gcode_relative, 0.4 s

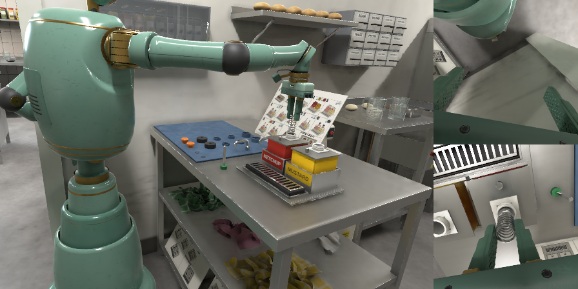R 515 -541 1052, 0 0 -100, 26 96 0, 24. L 70 262 711, 1 2 -100, -53 85 1, 110. Base. Camera -390 -1077 1271, 67 67 -32, 72 -69 5

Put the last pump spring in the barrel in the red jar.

T1 G91 G1 X0.3 Y0.0 Z-11.5 A0.0 B0.0 C0.0 S14.5
